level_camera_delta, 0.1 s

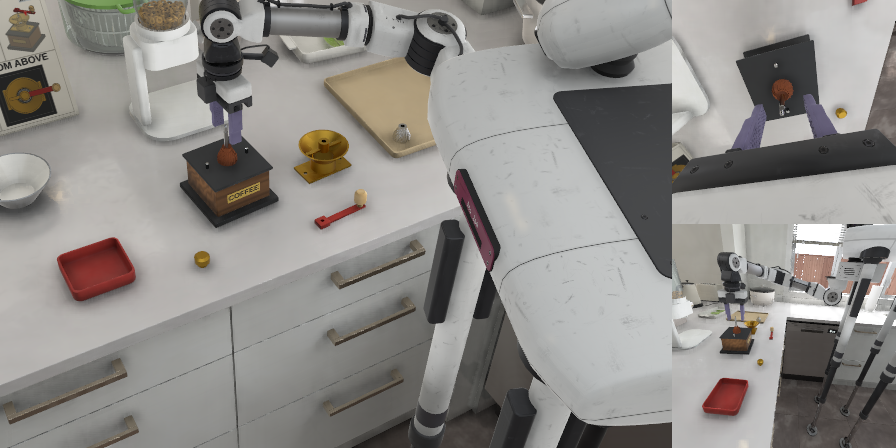R -153 951 1235, 0 100 0, 58 0 -81, 52. Camera 1116, 3 69 72, 100 -5 0

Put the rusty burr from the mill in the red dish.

R500536501500500500500
